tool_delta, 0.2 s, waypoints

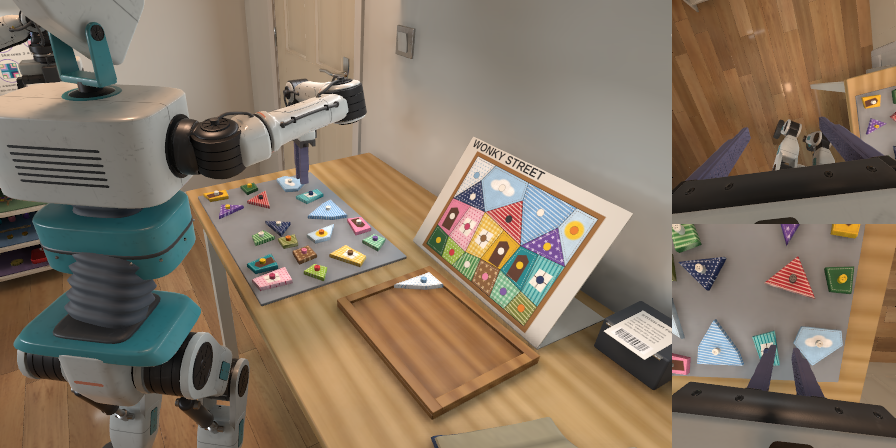R -103 606 1276, 0 100 -1, -37 1 93, 30. L -686 406 1159, 0 100 0, 93 0 37, 128. Base. Camera 1451, 0 52 86, 100 0 0

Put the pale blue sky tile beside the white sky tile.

R509544500499500495500 L500500500500500500500 B500500500
